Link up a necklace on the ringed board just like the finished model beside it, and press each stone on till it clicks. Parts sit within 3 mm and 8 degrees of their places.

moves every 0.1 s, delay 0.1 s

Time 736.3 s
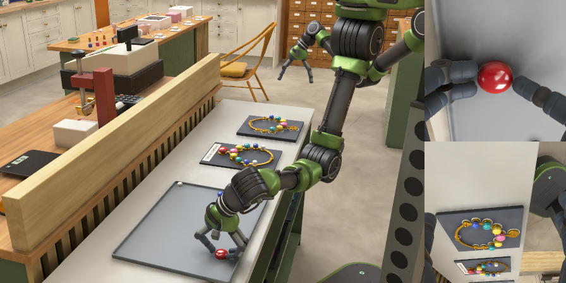C524 R597652778492597475595500468126t500425646i512574647m488574647e658630716 L507693503499600500405499532034t500526628i512474631m488475631e581653560

L501499500499500498500
L500499500499500496500
L500499500498500494500
L500499499498500493500
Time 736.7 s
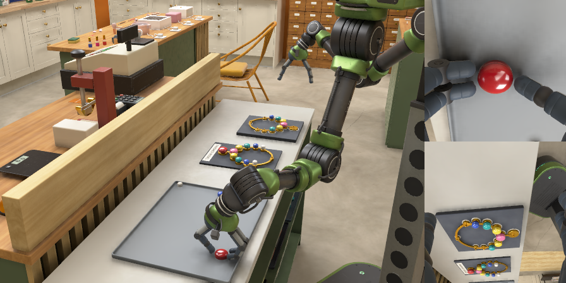C524 R597652778492597475595500468126t500425646i512574647m488574647e658630716 L507693503502600500405502532036t500527629i512473631m488474631e580652559

L500500499498500494500
hold
hold
L501500499
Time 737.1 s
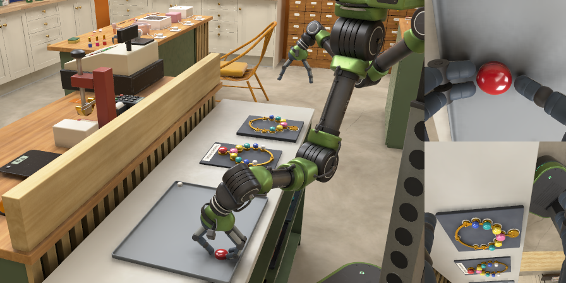C524 R597652778492597475595500468126t500425646i512574647m488574647e658630716 L507693503509600498405509531036t500527629i512473631m488474631e578651559

hold
L502501499
L502501500
L502502500
hold
L502503500t500501501
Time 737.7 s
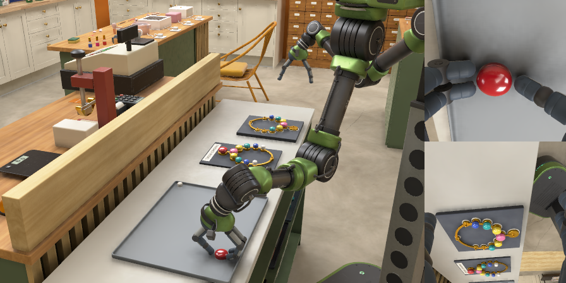C524 R597652778492597475595500468126t500425646i512574647m488574647e658630716 L507693502508600497405508531036t500527629i512473631m488474631e578651559

hold
L501499500500500500500
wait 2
L501500500
hold
Lt500502501
hold
L502500501
L502500502501500501500
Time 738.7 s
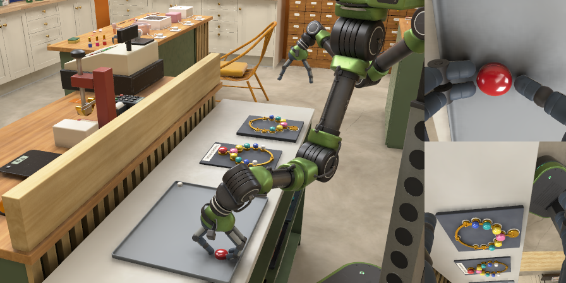C524 R597652778492597475595500468126t500425646i512574647m488574647e658630716 L507693502508600497405508531036t500527630i512473631m488474631e578652559

hold
L502501501t500496500i500504500m500504500
Lt500495500i500505500m500505500
L502500500t500495500i500505500
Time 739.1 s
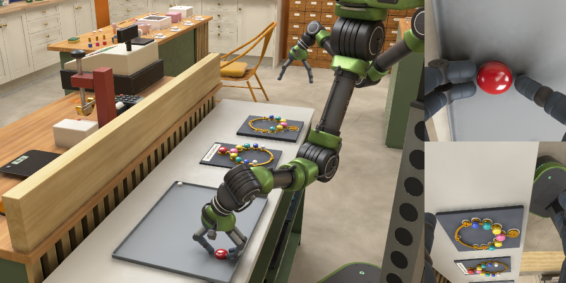C524 R597652778492597475595500468126t500425646i512574647m488574647e658630716 L507693503507600498405507531032t500525630i512476631m488476630e579652559

Lt500495500i500505500m500505500
Lt500501500i500505500m500501500
Lt500499499i500501499
Lt500497499i500502499m500501499
Li500501499
hold
L501501500
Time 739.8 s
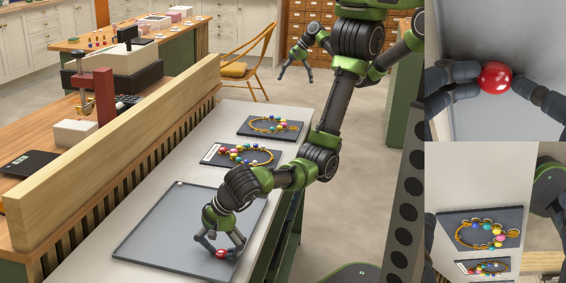C524 R597652778492597475595500468126t500425646i512574647m488574647e658630716 L507693503507600498405507531028t500523629i512478631m488478631e579652559

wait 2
Li500503499m500502500
L501502499t500497499
L501503499
hold
L501504500
hold
L501504500500500500500
hold
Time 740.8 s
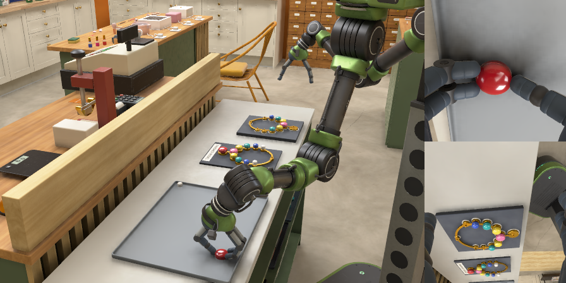C524 R597652779492597475595500468126t500425646i512574647m488574647e658630716 L507693503507600498405507531028t500522629i512478631m488478630e579652559

L501505500
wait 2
L502502499
L502500499
L501498499
L501497500
L501496500
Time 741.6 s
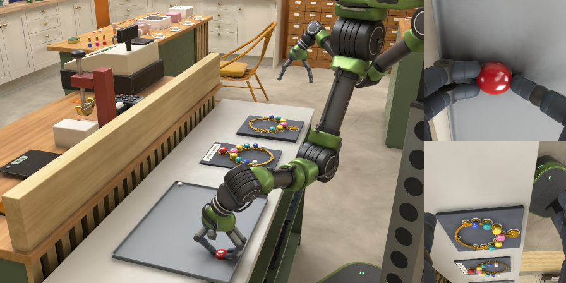C524 R597652778492597475595500468126t500425646i512574647m488574647e658630716 L507693503507600498405507531028t500523629i512478631m488478631e579652559

L501496500i500503498m500503499
Lt500499500m500502499
hold
Li500502499
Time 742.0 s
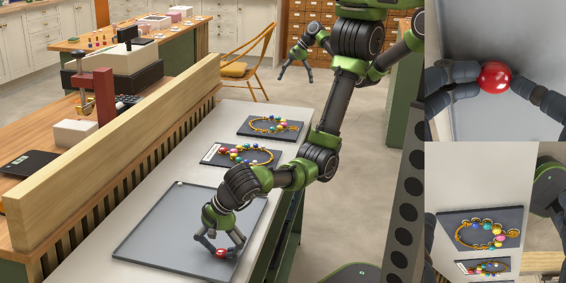C524 R597652778492597475595500468126t500425646i512574647m488574647e658630716 L507692503507600498405507531028t500523630i512478630m488478631e579652559

Lt500498499
hold
L501498499
L501497500
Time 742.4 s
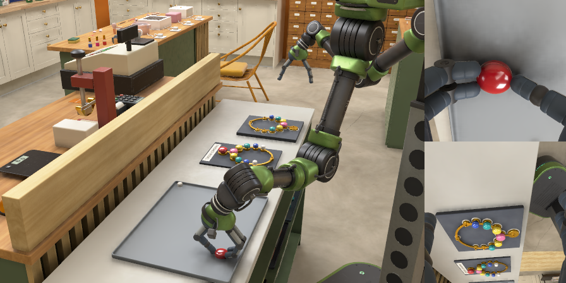C524 R597652778492597475595500468126t500425646i512574647m488574647e658630716 L507692503507600498405507531028t500523630i512478630m488478631e579652559

L502496500
L502494500
L503493499
L505492498
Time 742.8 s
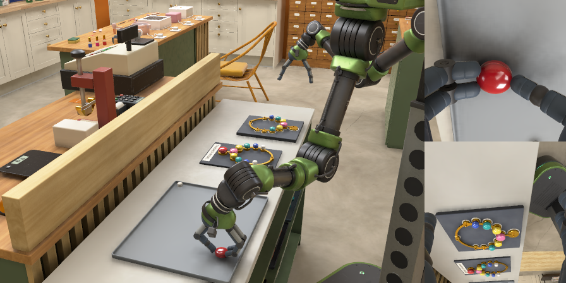C524 R597652778492597475595500468126t500425646i512574647m488574647e658630716 L507691503507600498405507531028t500523630i512478630m488478631e579652559

L506492498
L507493498
L508494498
hold
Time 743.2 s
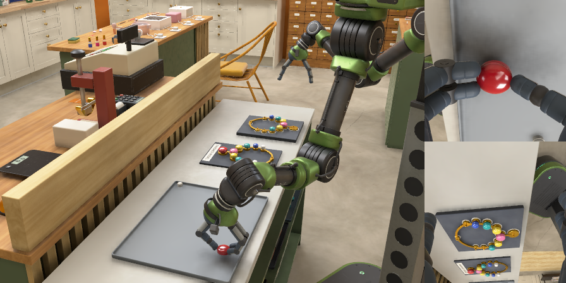C524 R597652778492597475595500468126t500425646i512574647m488574647e658630716 L509689502507600498405507531028t500523630i512478630m488478631e579652559

hold
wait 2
L504499499
L507499498
L511499497
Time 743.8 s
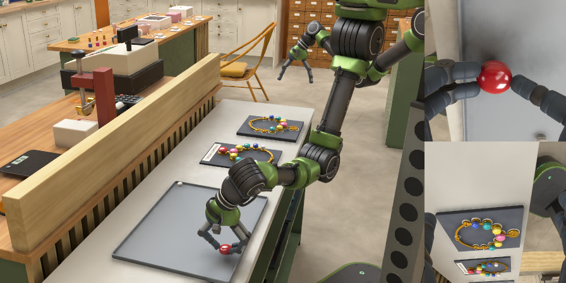C524 R597652778492597475595500468126t500425646i512574647m488574647e658630716 L510688502507600498405507531028t500523630i512478630m488478631e580652559

L513499496
L516499495
L517500494
L516501495
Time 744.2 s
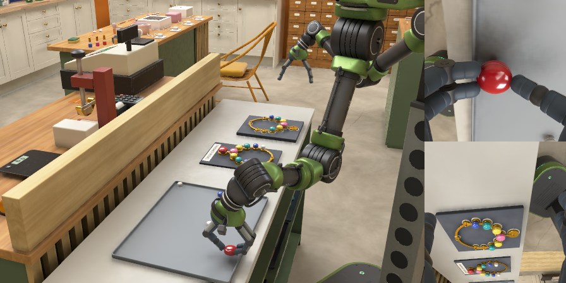C524 R597652778492597475595500468126t500425646i512574647m488574647e658630716 L514688501507600498405507531028t500523630i512478630m488478631e582653559

L513501496
L510502497
L507502497
L505501499
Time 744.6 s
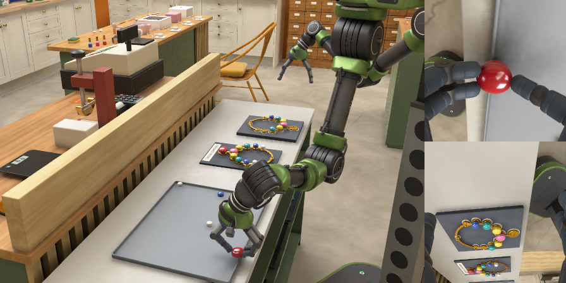C524 R597652778492597475595500468126t500425646i512574647m488574647e658630716 L518689499507600498405507531028t500523630i512478630m488478631e584653560

hold
hold
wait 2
L500499499
hold
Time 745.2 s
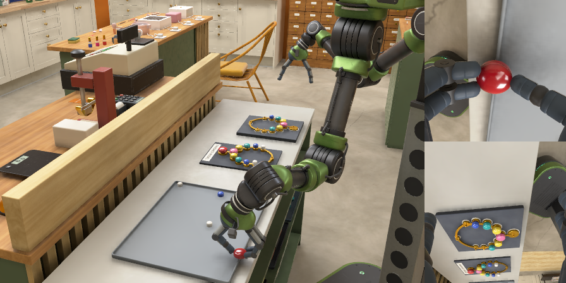C524 R597652778492597475595500468126t500425646i512574647m488574647e658630716 L519689499507600498405507531028t500523630i512478630m488478631e584653560

L500501499
L501503500
L501504500i500501501m500502499
hold
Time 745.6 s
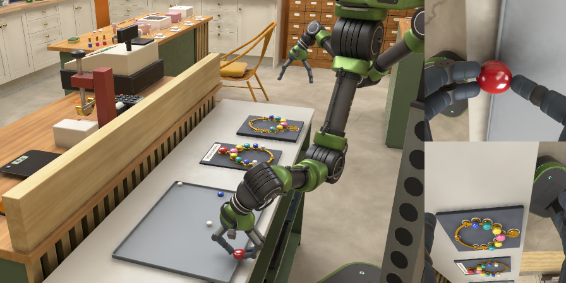C524 R597652778492597475595500468126t500425646i512574647m488574647e658630716 L519690499507600498405507531028t500523630i512478630m488478631e584653560

L501501500
L501501500
hold
L501501500
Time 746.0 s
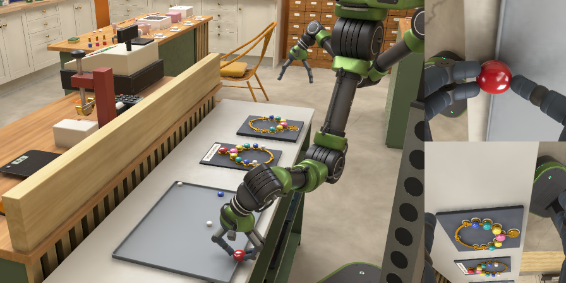C524 R597652778492597475595500468126t500425646i512574647m488574647e658630716 L519691499507600498405507531028t500523629i512478631m488478631e584653560

L501499500t500498499i500502499m500503499
hold
hold
hold
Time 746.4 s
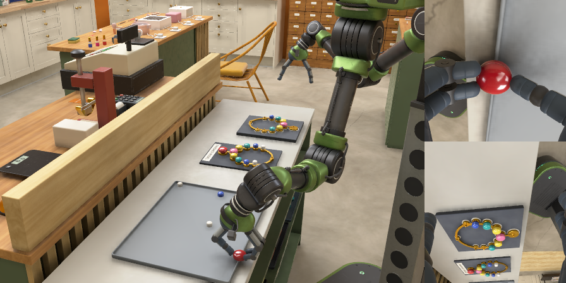C524 R597652778492597475595500468126t500425646i512574647m488574647e658630716 L519691499507600498405507531028t500523629i512478631m488478631e584653560

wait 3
Lt500499500i500501500m500501500
Lt500501500i500499500m500499500
Lt500502500i500498500m500498500
Lt500503500i500497500m500497500
hold
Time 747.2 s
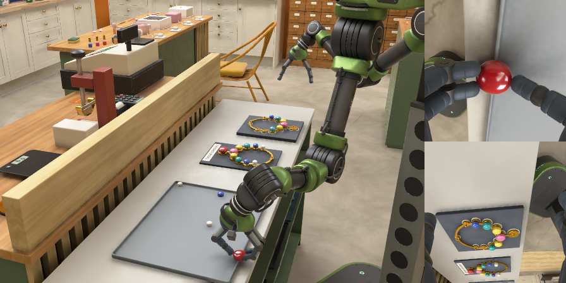C524 R597652778492597475595500468126t500425646i512574647m488574647e658630716 L519691499507600498405507531030t500524629i512477631m488477631e584653560

Li500497500
Li500499499
hold
L502500500
hold
L501501500
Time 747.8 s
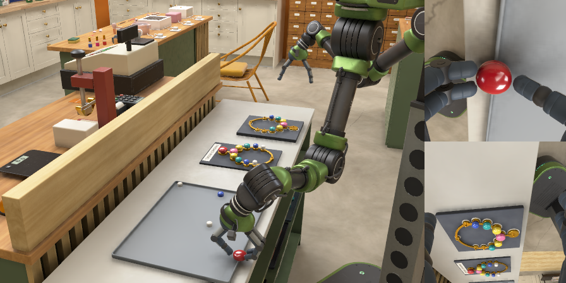C524 R597652778492597475595500468126t500425646i512574647m488574647e658630716 L519691499507600498405507531034t500526629i512475631m488475631e584654560

L501502500
L501503500
L501503500
L501503500
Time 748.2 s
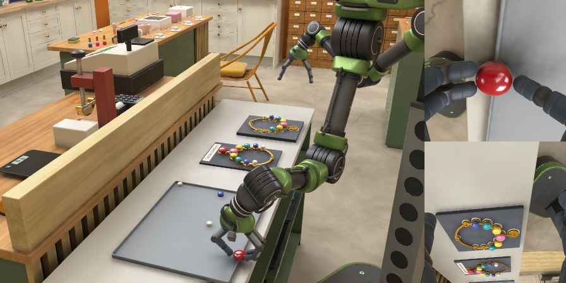C524 R597652778492597475595500468126t500425646i512574647m488574647e658630716 L519692499507600498405507531034t500526629i512475631m488475631e584654560

L501503500
hold
hold
hold
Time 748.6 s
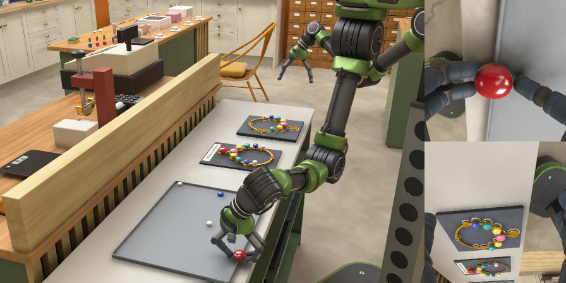C524 R597652778492597475595500468126t500425646i512574647m488574647e658630716 L519693499507600498405507532034t500526629i512475631m488475631e584654560

Lt500497500i500503500m500504500
Lt500495500i500505500m500505500
Lm500505500
Lt500499500i500501500m500501500
Lt500498498i500501499m500502498
Lt500496497i500503498m500503498
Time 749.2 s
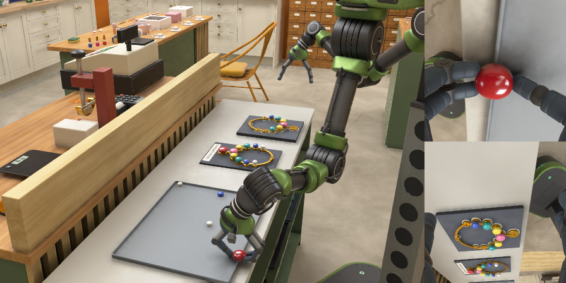C524 R597652778492597475595500468126t500425646i512574647m488574647e658630716 L519693499507600498405507531029t500524630i512477631m488478631e584654560

hold
Lt500495498m500504499
Lt500496499
hold
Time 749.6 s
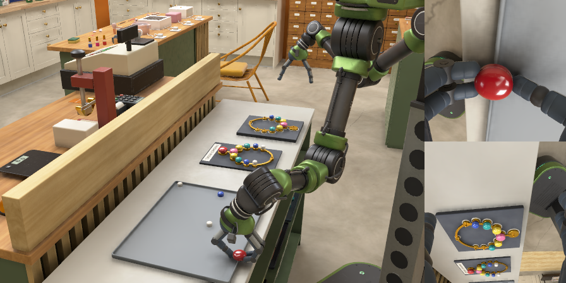C524 R597652778492597475595500468126t500425646i512574647m488574647e658630716 L519693499507600498405507531028t500523629i512478630m488478631e584654560

hold
L501497500
L501494501
L501487505500501500500
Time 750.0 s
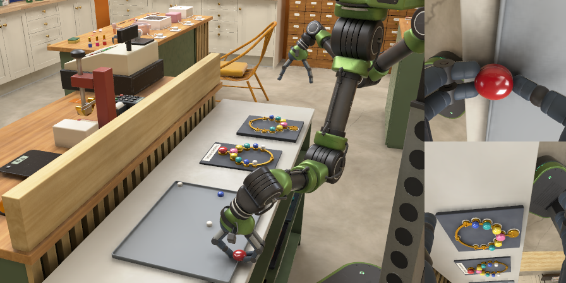C524 R597652778492597475595500468126t500425646i512574647m488574647e658630716 L519692499507600498405507531028t500523629i512478630m488478631e584654560

L502482511500503500500
L504482526500506500500
L507486542500509500500
L508491555500511500500
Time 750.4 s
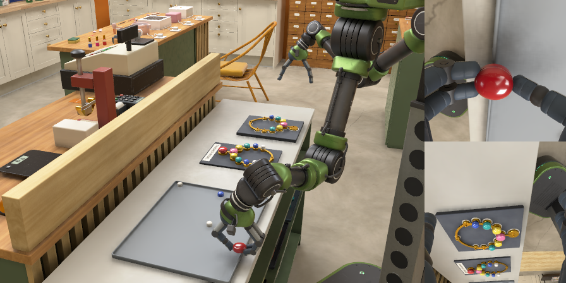C524 R597652778492597475595500468126t500425646i512574647m488574647e658630716 L519687504507600497407507536028t500523629i512478630m488478631e586655564

L507493562500513500500
L507494564500513500500
L508494564501514500500
L509495564501513500500
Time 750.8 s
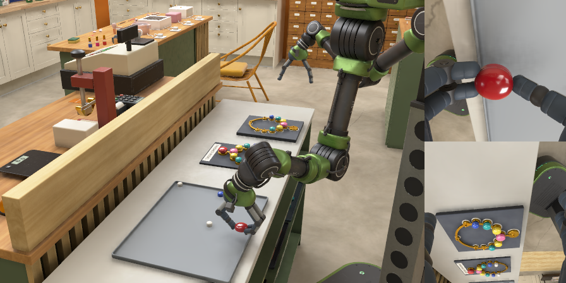C524 R597652778492597475595500468126t500425646i512574647m488574647e658630716 L521685526506600495413508549028t500523629i512478630m488478631e593659576

L508496564501513500500
L508496564501513500500
L507495564501514500500
L508495564501514500500
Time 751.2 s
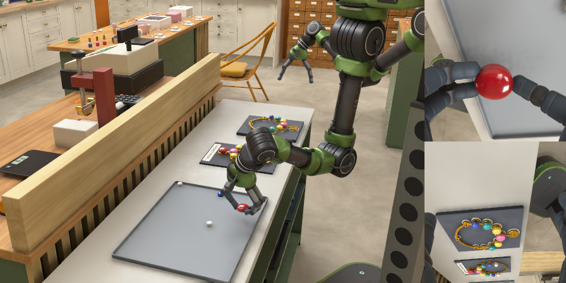C524 R597652778492597475595500468126t500425646i512574647m488574647e658630716 L524684548506600495422508562028t500523629i512478630m488478631e602660585

L509495565501514500500
L508496565501513500500
L507496565501513500500
L507496564501513500500
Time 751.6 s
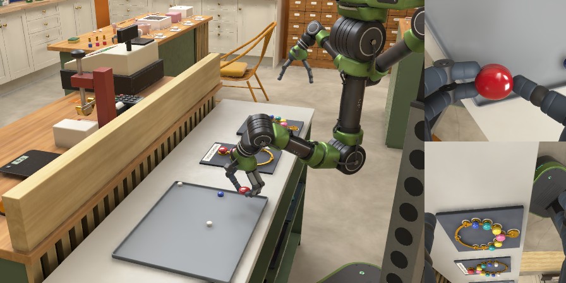C524 R597652778492597475595500468126t500425646i512574647m488574647e658630716 L526682571505600494433508574028t500523629i512478630m488478631e610660589

L507496563501513500500
L507496563501513500500
L508497563501513500500
L511498563501513500500
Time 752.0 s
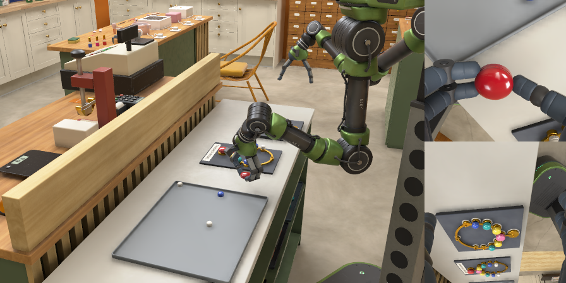C524 R597652778492597475595500468126t500425646i512574647m488574647e658630716 L529681593504600492446509584028t500523629i512478630m488478631e614660587

L515498563501513500500
L521498562501513500500
L526497561502513500500
L529498559502513500500
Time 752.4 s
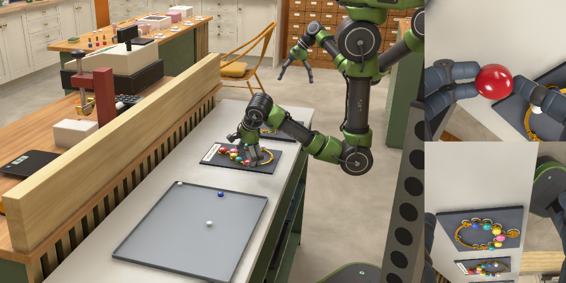C524 R597652779492597475595500468126t500425646i512574647m488574647e658630716 L534680615503600491460509591028t500523629i512478630m488478631e616660584

L530499558502512500500
L530500558501512500500
L530501558501512500500
L530501557501512500500
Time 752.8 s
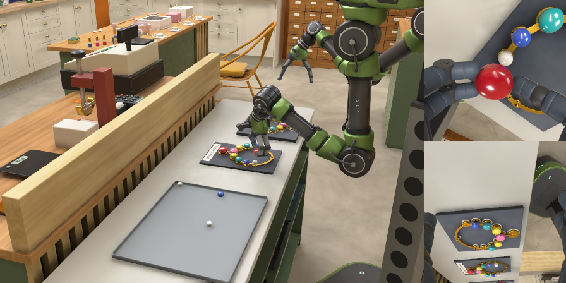C524 R597652778492597475595500468126t500425646i512574647m488574647e658630716 L546680638501600492476508597028t500523629i512478630m488478631e614660581

L530502556501512499500
L530501556501512499500
L531501557501512499500
L531499558501512500500
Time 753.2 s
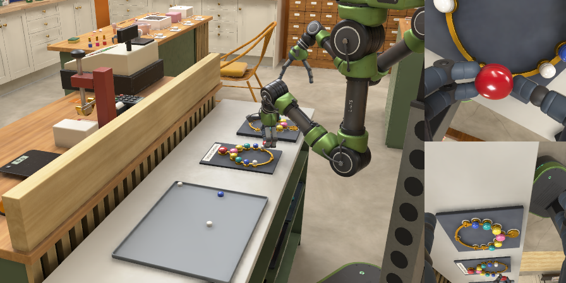C524 R597652779492597475595500468126t500425646i512574647m488574647e658630716 L556681657500600491490509599028t500523629i512478630m488478631e608660584

L531498559501512500500
L532498560501512500500
L532499560501512499500
L532500560501512499500
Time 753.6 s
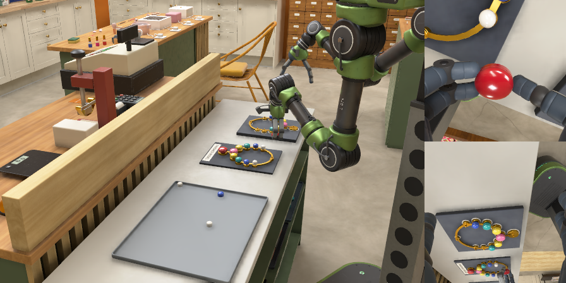C524 R597652779492597475595500468126t500425646i512574647m488574647e658630716 L565680675499600491503509600028t500523629i512478630m488478631e602660595

L531501558501512499500
L531501557501512500500
L531500555501512500500
L530499553502512500500
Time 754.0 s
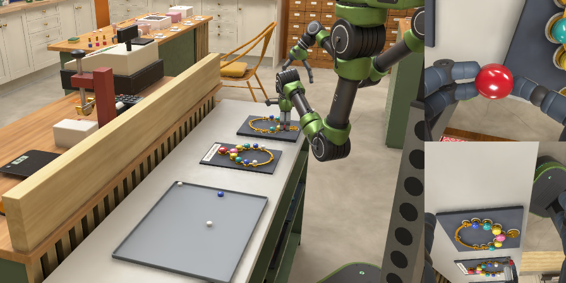C524 R597652779492597475595500468126t500425646i512574647m488574647e658630716 L576681695498600491517509598028t500523629i512478630m488478631e599657609

L527499549501511499500
L523500542501510499500
L518500534501508499500
L512500522
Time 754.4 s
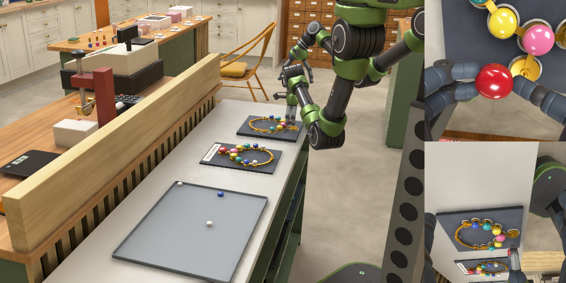C524 R597652779492597475595500468126t500425646i512574647m488574647e658630716 L585681712497600492530509595028t500523629i512478630m488478631e599653621

L507499513501503500500
hold
hold
hold
